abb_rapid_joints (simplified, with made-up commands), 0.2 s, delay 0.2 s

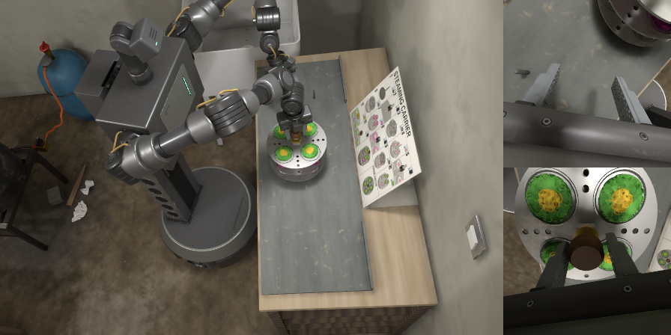R joints 121 -14 -124 83 -51 34 -109, 505 63 212, 0 0 -100, 87 49 0, 48. L joints 106 65 -114 140 -52 -17 -65, 426 277 161, 36 -34 -87, -69 -72 0, 68. Torso joints 733. Camera 744 -729 1506, -24 43 -87, 96 26 -14
T_ROB_R: MoveAbsJ [120.7,-14.0,-123.6,83.4,-51.2,33.7,-108.9], v10, fine, tool0;
T_ROB_R: g_MoveTo 47.7;
T_ROB_L: MoveAbsJ [106.1,65.3,-113.9,140.1,-52.0,-16.7,-65.2], v10, fine, tool0;
T_ROB_L: g_MoveTo 67.9;
Set_torso [732.5];

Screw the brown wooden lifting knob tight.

T_ROB_R: MoveAbsJ [120.4,-14.1,-123.7,83.3,-51.3,33.8,-135.8], v10, fine, tool0;
T_ROB_R: g_MoveTo 27.7;
T_ROB_L: MoveAbsJ [105.7,65.3,-114.0,139.9,-51.8,-17.0,-65.5], v10, fine, tool0;
Set_torso [734.0];
